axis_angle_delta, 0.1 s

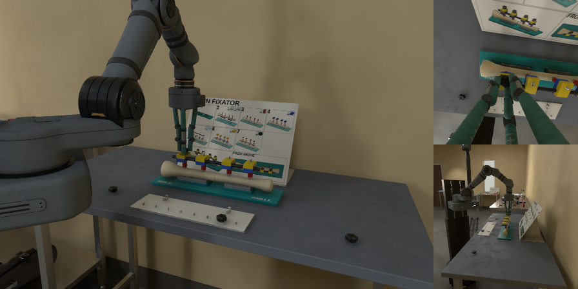R 486 322 977, 0 1 -100, 100 4 0, 24. Base. Camera 109 -679 1273, 43 87 -26, 90 -44 2

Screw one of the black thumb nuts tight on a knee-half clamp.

position: 0.0 0.0 0.0; rotation: 0.00 0.00 -1.00 22.9; gripper: 1.4
base: 0.0 0.0 0.0
